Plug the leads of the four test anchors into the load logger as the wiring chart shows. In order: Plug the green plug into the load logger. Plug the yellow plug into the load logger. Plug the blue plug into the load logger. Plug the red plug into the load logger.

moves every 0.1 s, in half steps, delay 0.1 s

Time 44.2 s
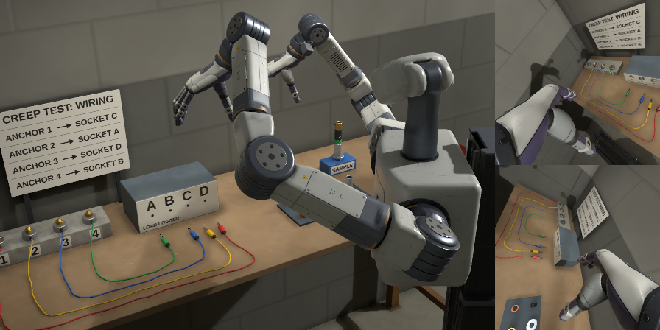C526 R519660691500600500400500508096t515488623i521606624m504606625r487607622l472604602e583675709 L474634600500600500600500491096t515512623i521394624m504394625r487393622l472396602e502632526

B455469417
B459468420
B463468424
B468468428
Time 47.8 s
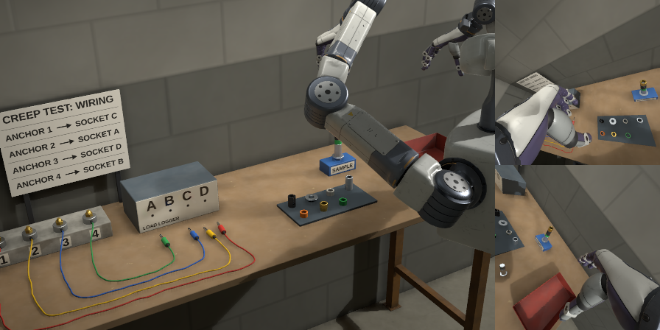C526 R643660739500600500420500561096t515488623i521606624m504606625r487607622l472604602e714674717 L550639684500600502581502442040t515492624i515416625m506457574r490460566l479461560e538632606

L421562462510482498500t500489500i500511500e449496415
L419566461510478498500t500492500i500505500e452508419
L417566460512476499500t500499500i500504500e454528432
L419566461512476499500t500498500e457542440
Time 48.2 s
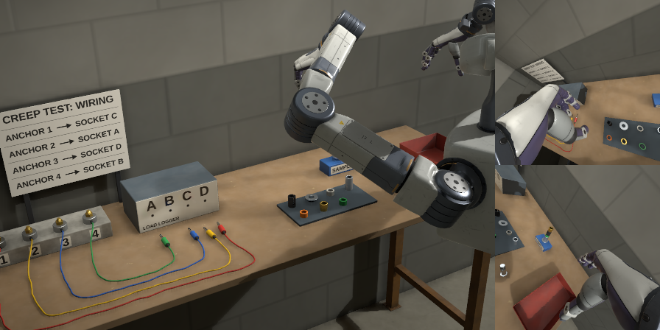C526 R643660739500600500420500561096t515488623i521606624m504606625r487607622l472604602e714674717 L533652676500600509589505455022t515479624i516427625m506457574r490460566l479461560e528633589

R499500502 L417568460513474497500t500497499i500505499e460546441
L417566460513474497500t501487497i501513497m500500497r500500497l501499498
L415568459513472500500t500496499i500504499m500499500r500500499l500499499
L417566460513472500500t501491498i501508498m500500498r500500498l500499498
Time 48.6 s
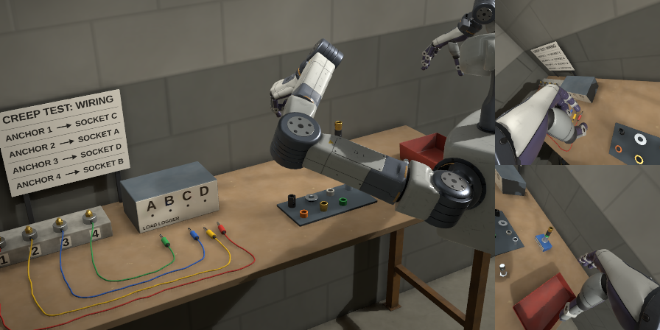C526 R642660739500600500420500561096t515488623i521606624m504606625r487607622l472604602e714674717 L516666668498598519596507473010t516472623i516436624m506457572r490460565l479461559e519642576

L417566460513472500500t499506502i499493502m500500502r500500502l500500501
L419566461514472498500
L418566462514470498500
L420566463514470498500
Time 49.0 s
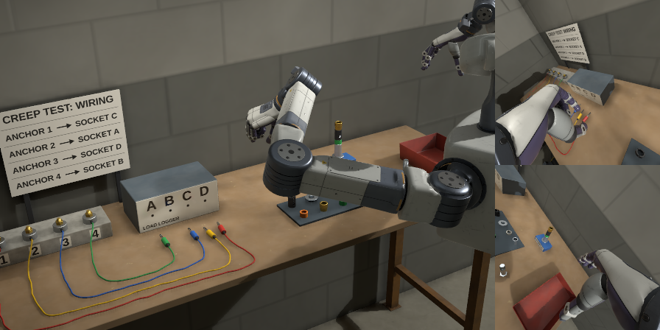C526 R642660739500600500420500561096t515488623i521606624m504606625r487607622l472604602e714674717 L498680660494596528600508494016t515475624i516431625m506457574r490460566l479461559e514653565

L420566463513472500500
L420566463513472500500
L417566460512472499500
L418568458512474499500
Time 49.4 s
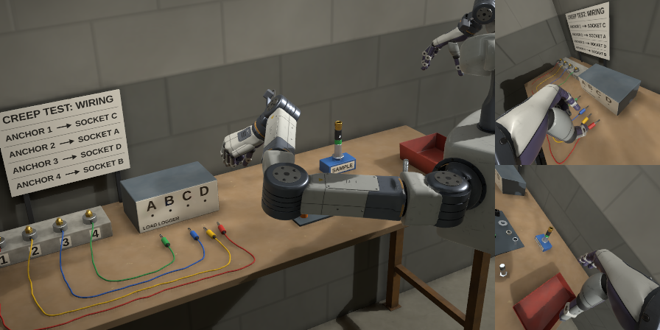C526 R643660739500600500420500561096t515488623i521606624m504606625r487607622l472604602e714674717 L481694653488593535599506516018t515477625i515430625m506457574r490460566l479461559e512663558

L417566460513476500500e499534470
L415568459513476500500e499530475
L416566462512476499500e501528485
L416568462510478498500
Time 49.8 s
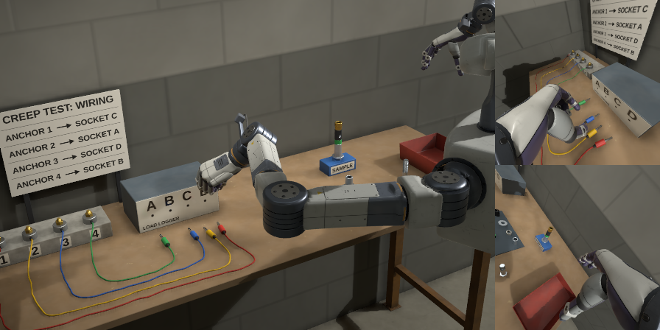C526 R643660739500600500420500561096t515488623i521606624m504606625r487607622l472604602e714674717 L462708644482589541594504533018t515477625i515430625m506457574r490460566l479461559e512670551

L418566462509482500500
L421566462509484500500
L426562464506488501500
L433554468
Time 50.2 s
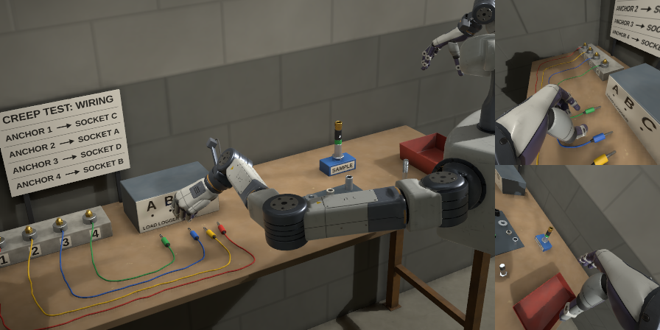C526 R642660739500600500420500561096t515488623i521606624m504606625r487607622l472604602e714674717 L445722636478587544589500545018t515477625i515430625m506457574r490460566l479461559e513677550

L444544473
L456534480e501508507
L469524486
L481514493
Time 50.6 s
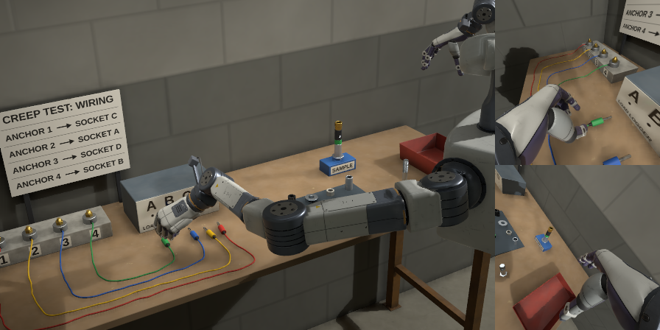C526 R642660739500600500420500561096t515488623i521606624m504606625r487607622l472604602e714674717 L434731631477587544589500546018t515477625i515430625m506457574r490460566l479461559e513681551

L490508497
hold
hold
L500500500
L499504506
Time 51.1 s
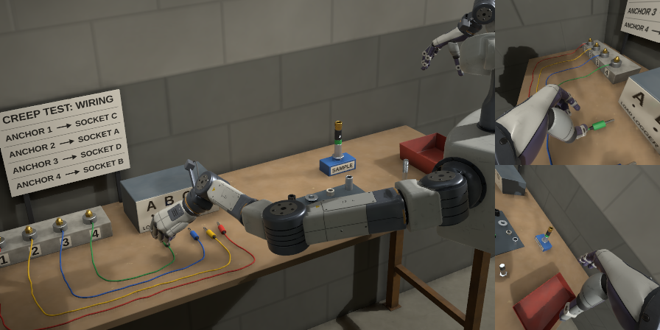C526 R642660739500600500420500561096t515488623i521606624m504606625r487607622l472604602e714674717 L432732630476587544589501546018t515477625i515430625m506457574r490460566l479461559e513682552

L499512515
L498524530
L497536541
L496542538500502500500
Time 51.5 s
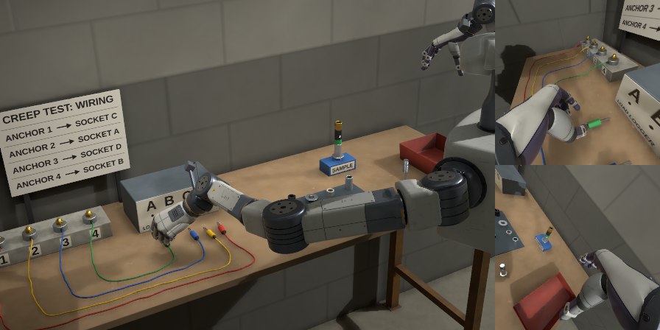C526 R643660739500600500420500561096t515488623i521606624m504606625r487607622l472604602e714674717 L432736634476587544589501546018t515477625i515430625m506457574r490460566l479461559e513683556

L498542530
L498538517500500500500
L498532508
L498524504
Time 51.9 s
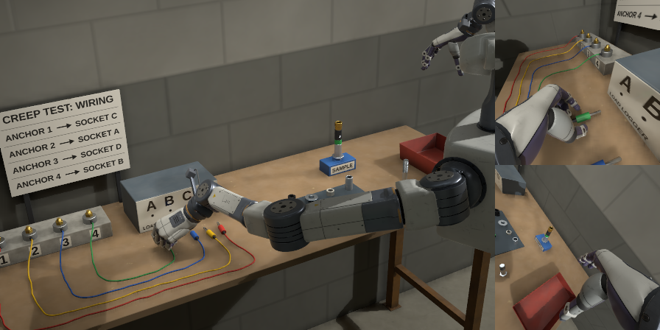C526 R642660739500600500420500561096t515488623i521606624m504606625r487607622l472604602e714674717 L431744640477587544589500546018t515477625i515430625m506457574r490460566l479461559e514688564

L498514504
hold
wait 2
Lt500494500i500505500
hold
